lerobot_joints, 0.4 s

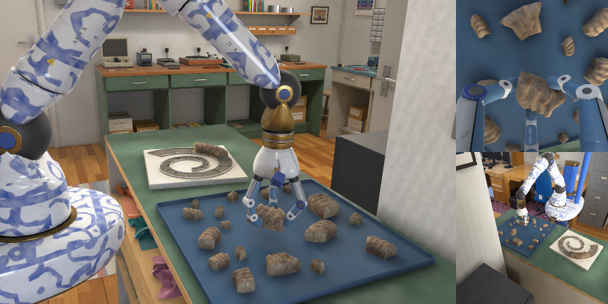R joints 15 32 -3 104 3 45 -141, 489 -114 61, 0 0 -100, -53 85 0, 49, tips 0 -31 146, 29 16 146, -29 15 146. Torso joints 530. Base. Camera 104 -746 441, 39 87 -32, 91 -40 2
{"j1.pos": 14.8, "j2.pos": 31.5, "j3.pos": -2.7, "j4.pos": 103.9, "j5.pos": 2.9, "j6.pos": 45.4, "j7.pos": -141.5, "grip.pos": 34, "thumb_x.pos": 0.0, "thumb_y.pos": -30.6, "thumb_z.pos": 145.8, "index_x.pos": 29.2, "index_y.pos": 16.4, "index_z.pos": 146.4, "middle_x.pos": -29.1, "middle_y.pos": 15.2, "middle_z.pos": 146.2, "t1.pos": 529.9, "forward.pos": 0.0, "left.pos": 0.0, "turn_left.pos": 0.0}

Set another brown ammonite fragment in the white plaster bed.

{"j1.pos": 5.7, "j2.pos": 27.4, "j3.pos": -5.5, "j4.pos": 106.4, "j5.pos": 4.6, "j6.pos": 47.2, "j7.pos": -119.3, "grip.pos": 24, "thumb_x.pos": 0.0, "thumb_y.pos": -23.5, "thumb_z.pos": 143.6, "index_x.pos": 16.7, "index_y.pos": 11.5, "index_z.pos": 142.4, "middle_x.pos": -15.1, "middle_y.pos": 10.2, "middle_z.pos": 142.2, "t1.pos": 530.0, "forward.pos": 0.0, "left.pos": -0.2, "turn_left.pos": 0.0}
